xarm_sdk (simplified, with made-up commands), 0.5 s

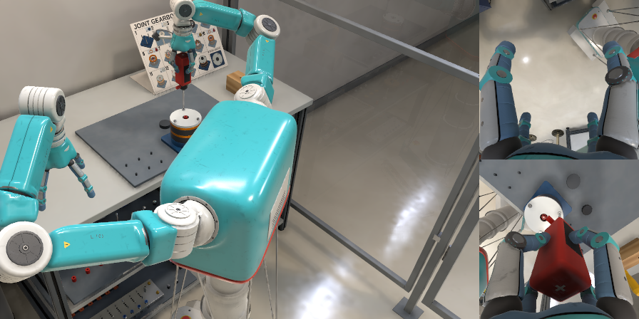R 341 -420 1146, 0 1 -100, -45 -89 -1, 35, tips 0 -23 122, 25 0 122, 0 25 123, -23 0 122. L 321 270 1203, 0 0 -100, 0 -100 0, 126, tips 0 73 123, 73 0 123, 0 -73 123, -73 0 123. Base. Camera -266 888 1947, 21 -74 -64, -94 -33 6
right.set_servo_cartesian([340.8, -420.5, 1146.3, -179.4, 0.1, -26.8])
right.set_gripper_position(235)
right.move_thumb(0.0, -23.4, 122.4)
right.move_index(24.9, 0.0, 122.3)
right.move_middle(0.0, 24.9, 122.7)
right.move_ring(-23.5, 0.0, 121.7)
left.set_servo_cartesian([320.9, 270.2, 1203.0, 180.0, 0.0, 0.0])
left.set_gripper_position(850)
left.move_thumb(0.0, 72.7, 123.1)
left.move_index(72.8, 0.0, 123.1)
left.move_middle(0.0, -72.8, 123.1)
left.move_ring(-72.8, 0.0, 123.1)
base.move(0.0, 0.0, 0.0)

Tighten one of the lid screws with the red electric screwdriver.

right.set_servo_cartesian([341.6, -420.5, 1146.6, -179.5, 0.2, -26.7])
right.set_gripper_position(136)
right.move_thumb(1.0, 5.7, 104.4)
right.move_index(-16.0, 1.0, 91.3)
right.move_middle(4.0, -17.0, 91.8)
right.move_ring(13.6, 1.0, 95.7)
left.set_servo_cartesian([321.8, 269.8, 1202.9, 180.0, 0.0, 0.0])
